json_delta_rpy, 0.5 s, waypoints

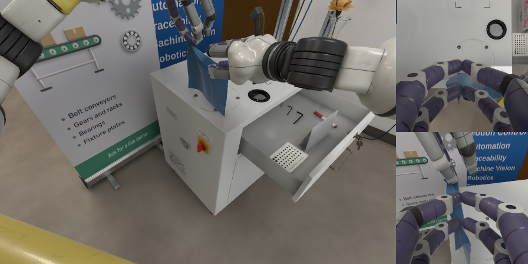R 784 140 1095, 66 67 -34, 71 -70 0, 0, tips 29 -10 235, 29 9 236, -29 12 236, -29 -13 236. L 882 241 1122, 31 -21 -93, -57 -82 0, 0, tips 29 9 235, 29 -10 236, -29 -14 236, -29 11 236. Camera 149 23 1401, 67 20 -71, 29 -96 0

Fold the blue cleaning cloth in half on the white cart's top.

{"right": {"position": {"x": 0.0, "y": -0.3, "z": -0.1}, "thumb": {"thumb_x": 0.0, "thumb_y": 15.3, "thumb_z": -7.1}, "index": {"index_x": 0.0, "index_y": -23.6, "index_z": -11.1}, "middle": {"middle_x": 0.0, "middle_y": -24.2, "middle_z": -11.3}, "ring": {"ring_x": 0.0, "ring_y": 24.0, "ring_z": -11.7}}, "left": {"position": {"x": 0.0, "y": -0.1, "z": 0.1}, "thumb": {"thumb_x": 0.0, "thumb_y": -16.5, "thumb_z": -7.7}, "index": {"index_x": 0.0, "index_y": 25.2, "index_z": -11.8}, "middle": {"middle_x": 0.0, "middle_y": 24.7, "middle_z": -11.7}, "ring": {"ring_x": 0.0, "ring_y": -24.7, "ring_z": -11.7}}}
